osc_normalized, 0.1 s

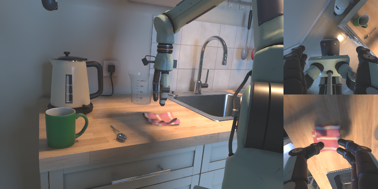R 373 -638 86, 0 -1 -100, 44 -90 1, 40, tips 0 -32 176, 15 31 178, -15 30 178. L 448 -42 356, 0 0 -100, 0 -100 0, 152, tips 0 92 177, 15 -91 178, -15 -91 178. Camera 160 179 290, 33 -92 -23, -93 -35 6

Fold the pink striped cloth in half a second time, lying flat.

[-0.003, 0.000, 0.004, 0.000, 0.000, 0.000, 0.47, 0.000, 0.000, 0.000, 0.000, 0.000, 0.000, 0.000, 0.000, 0.000, 0.000, 0.000, 0.000, 0.000, 0.000, 0.000, -1.00, 0.000, 0.000, 0.000, 0.000, 0.000, 0.000, 0.000, 0.000, 0.000]
